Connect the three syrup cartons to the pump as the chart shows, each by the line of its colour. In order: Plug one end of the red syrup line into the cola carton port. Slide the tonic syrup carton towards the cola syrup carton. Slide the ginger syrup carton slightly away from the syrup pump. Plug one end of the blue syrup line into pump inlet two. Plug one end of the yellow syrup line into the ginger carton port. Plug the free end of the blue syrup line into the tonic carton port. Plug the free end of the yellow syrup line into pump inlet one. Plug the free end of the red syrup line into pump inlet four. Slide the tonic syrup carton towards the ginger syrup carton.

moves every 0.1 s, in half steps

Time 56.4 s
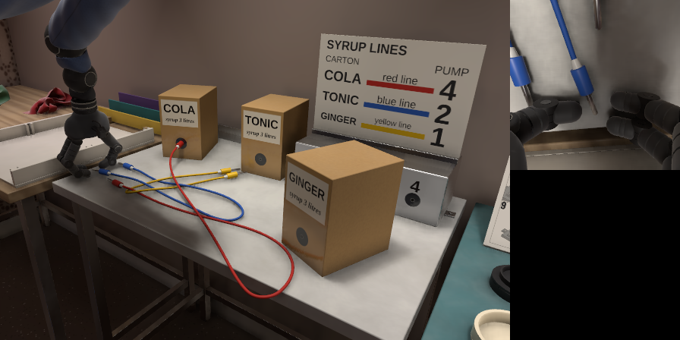C524 R390611499495599510427503432029t500474659i515526661m485524660e460474419

R500468497501490498500i500500501
R509466492500486500500i500498499
R524472486500482500500
R539480480500482500500e530478472
R544490474500482500500e534480470
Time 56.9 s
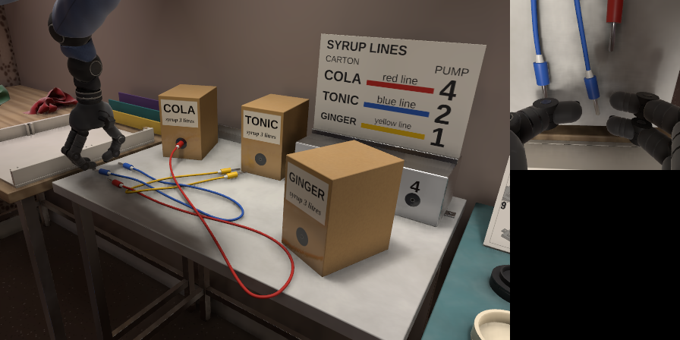C524 R395604496494599510436504423028t500474659i515525660m485524660e463467414

R536496477499486502500e527486476
R523496487500492500500e520496485
R508498493500496500500e509502495
hold
hold
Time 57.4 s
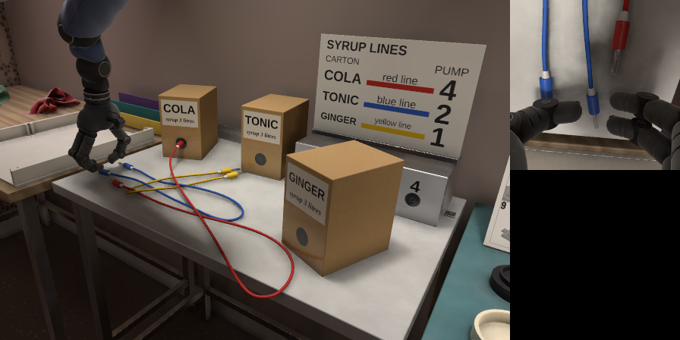C524 R400604493493599510442504418028t500474659i515525660m485524660e467465411

R500508500501490498500t500502500i500498500m500498500
R502516501501480498500t500502499m500499499
R503520502501480498500t500501500i500498500m500499500
R500522503503484500500t500501499i500499499m500499500
R500526500t500499500i500499500m500501501
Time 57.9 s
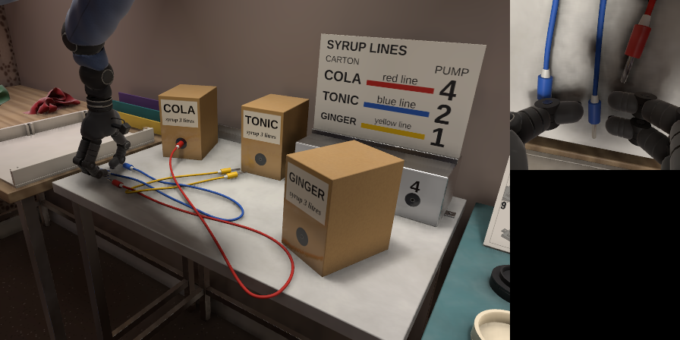C524 R401609494493599510455505411025t500476658i515523660m485523660e466466412

R500526497t500501499i500498499m500499499
R497516498t500500501i500500501m500499500
hold
Rm500500501
Ri500503503
Rt500504500i500499503m500496500
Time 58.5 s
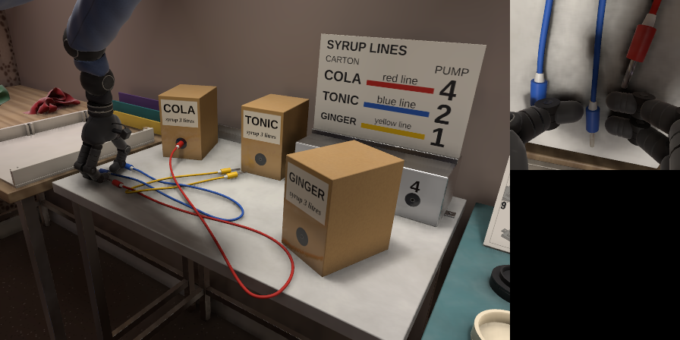C524 R401612493493599510455505411023t500476659i515521658m485523660e466469413

Rt500505500i500498503m500495500
Rt500505500i500498502m500495500
Rt500504500i500497502m500495500
Rt500503500i500497502m500495500
Rt500498500i500497502m500499500
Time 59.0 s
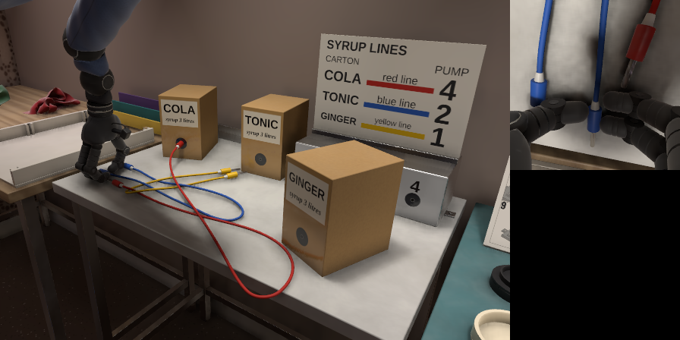C524 R401612493493599509455505411012t500482659i515517658m485516660e466469413

R499502502i500497502m500501500
Ri500497502
Ri500497502
Ri500497502
R498500499i500497502
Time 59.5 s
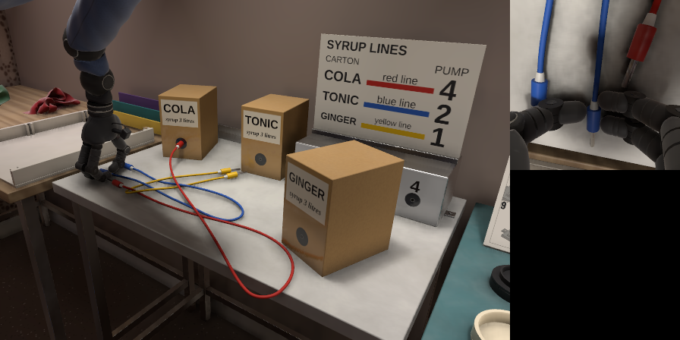C524 R401612493493599510455505411013t500479659i515512659m485517660e466469413

Ri500497502
Ri500497502
Ri500496501
Ri500496501
Rt500507497i500498499m500496498
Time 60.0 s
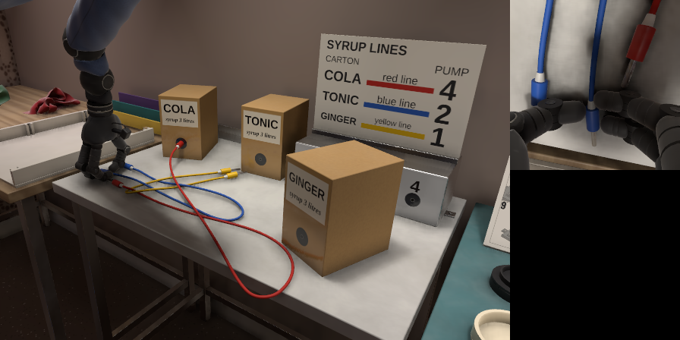C524 R401612493493599510454505411012t500478659i515507659m485517660e466469413

Rt500512494i500495497m500492496
Rt500515492i500492495m500489494
Rm500490495
R497498500
R497494500t500512494
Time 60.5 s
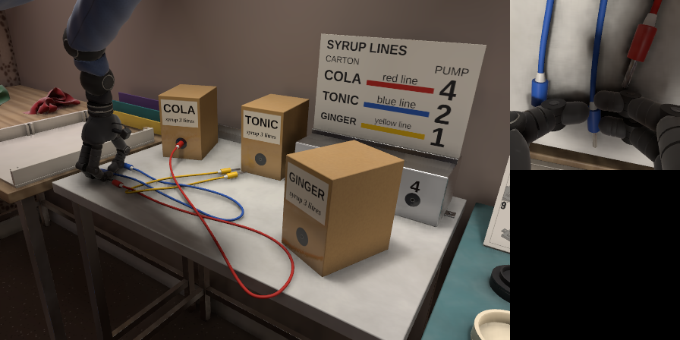C524 R401612494493599510455505411007t500482658i515508659m485515659e466469413

R497490500m500490496
R498482499
R498474496t500509496i500493497m500492497
R498468496
R500466497e496478492
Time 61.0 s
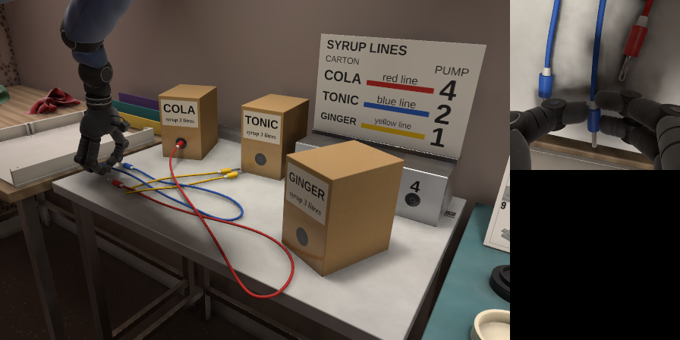C524 R401606493492599510455506411007t500482659i515509660m485515660e467466411

R500468500
R498470499
R498478499
R500486500
hold
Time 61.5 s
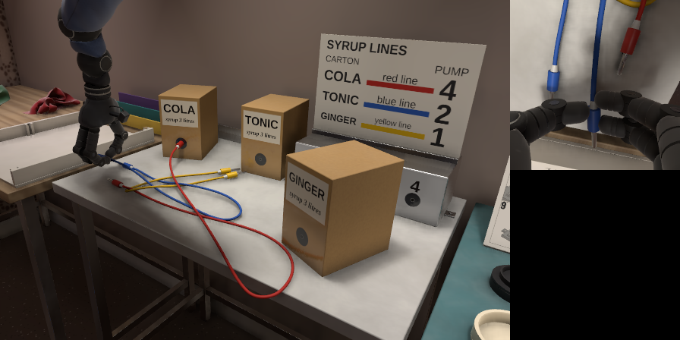C524 R401601493492599510455506411007t500482659i515509660m485515660e466461409

hold
hold
R507476498501502498500
R515450497502508497500
R529424492505518497500
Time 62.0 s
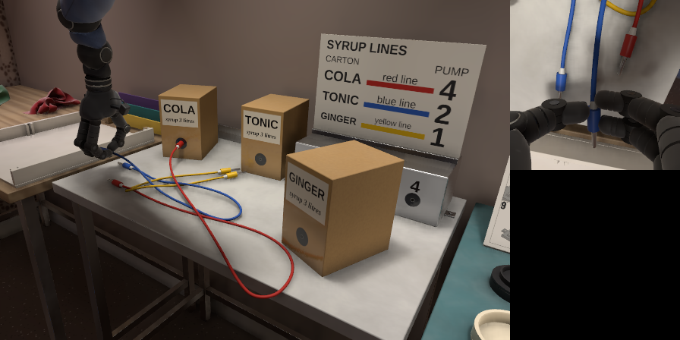C524 R403594493494599512451507413007t500483659i515509660m485515660e467458407

R541410487505526497500t500510495i500492496e523446449
R556402484507530495500e523438442
R561402484508532493500t500511494i500490495m500491496e522440441
R569410481506534492500t500513493i500489494m500489495e522448441
R576418481506534492500e519452441
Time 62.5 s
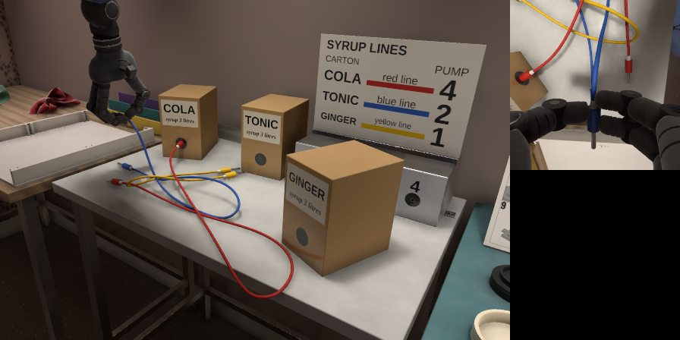C524 R420570489504598519428516432006t500483658i515509661m485515660e473442391

R583430476505534491500
R589436471505534491500
R595444468506534489500
R598452463503534490500e521470445
R601464460503532490500e517474450
